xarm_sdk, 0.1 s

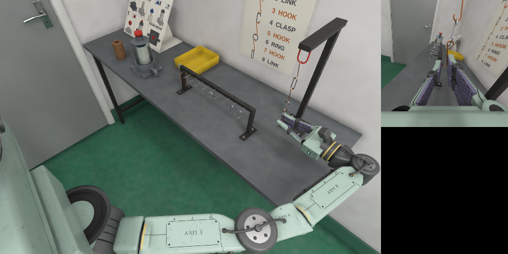R 861 -54 162, -2 100 0, 96 1 27, 12. Base. Camera 316 -281 738, 38 54 -75, 78 -62 -5
arm.set_servo_cartesian([860.8, -53.5, 162.0, 89.3, -74.2, -178.4])
arm.set_gripper_position(86)
base.move(0.0, 0.0, 0.0)

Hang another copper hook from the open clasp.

arm.set_servo_cartesian([860.8, -53.6, 161.3, 89.3, -74.2, -178.4])
arm.set_gripper_position(68)
base.move(0.1, 0.1, 0.0)
